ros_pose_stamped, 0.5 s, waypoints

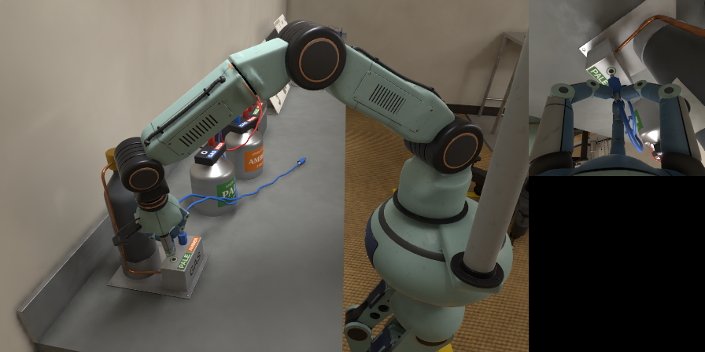R 557 210 952, 3 -28 -96, 51 -82 26, 13, tips 0 -15 132, 12 7 132, -11 9 132. Base. Camera 228 778 1516, 16 -83 -53, -98 -20 1
pose: {position: {x: 0.5566, y: 0.2102, z: 0.9523}, orientation: {x: 0.954, y: 0.262, z: -0.022, w: 0.141}}
gripper: {position: 0.0132}
thumb: {thumb_x: 0.0000, thumb_y: -0.0151, thumb_z: 0.1317}
index: {index_x: 0.0122, index_y: 0.0075, index_z: 0.1316}
middle: {middle_x: -0.0111, middle_y: 0.0092, middle_z: 0.1321}
base: {forward: 0.0000, left: 0.0000, turn_left: 0.000}

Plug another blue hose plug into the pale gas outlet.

pose: {position: {x: 0.5551, y: 0.2075, z: 0.9434}, orientation: {x: 0.954, y: 0.260, z: -0.007, w: 0.147}}
gripper: {position: 0.0000}
thumb: {thumb_x: 0.0000, thumb_y: -0.0115, thumb_z: 0.1296}
index: {index_x: 0.0032, index_y: 0.0035, index_z: 0.1256}
middle: {middle_x: -0.0012, middle_y: 0.0032, middle_z: 0.1241}
base: {forward: 0.0001, left: 0.0000, turn_left: 0.000}
